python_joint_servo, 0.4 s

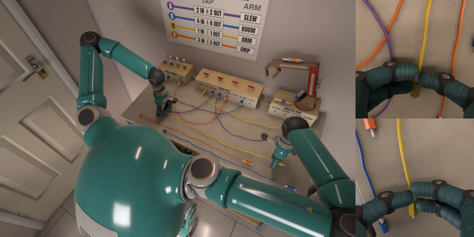R joints 121 121 -99 131 99 -78 39, 351 -410 37, 0 0 -100, 100 -8 0, 0, tips 0 -10 129, 12 4 130, -12 8 131. L joints 142 67 -109 134 103 -65 89, 370 132 36, 0 0 -100, -100 -2 0, 2, tips 0 12 130, 12 -4 129, -12 -10 131. Torso joints 367. Base. Camera -105 -336 826, 47 39 -79, 51 -85 -12
right.servo_j([2.114, 2.103, -1.721, 2.279, 1.724, -1.367, 0.674])
right.gripper.move(0.000)
right.move_thumb(0.000, -0.010, 0.129)
right.move_index(0.012, 0.004, 0.130)
right.move_middle(-0.012, 0.008, 0.131)
left.servo_j([2.481, 1.177, -1.905, 2.335, 1.792, -1.129, 1.551])
left.gripper.move(0.002)
left.move_thumb(0.000, 0.012, 0.130)
left.move_index(0.012, -0.004, 0.129)
left.move_middle(-0.012, -0.010, 0.131)
torso.move(0.367)
base.move(0.000, 0.000, 0.000)

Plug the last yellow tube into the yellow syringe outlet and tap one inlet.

right.servo_j([2.161, 1.918, -1.667, 2.305, 1.752, -1.402, 0.627])
right.move_thumb(0.000, 0.003, 0.120)
right.move_index(0.012, -0.005, 0.125)
right.move_middle(-0.012, -0.005, 0.124)
left.servo_j([2.493, 1.223, -1.912, 2.261, 1.832, -1.158, 1.215])
left.gripper.move(0.000)
left.move_thumb(0.000, 0.003, 0.125)
left.move_index(0.012, 0.000, 0.127)
left.move_middle(-0.012, -0.001, 0.126)
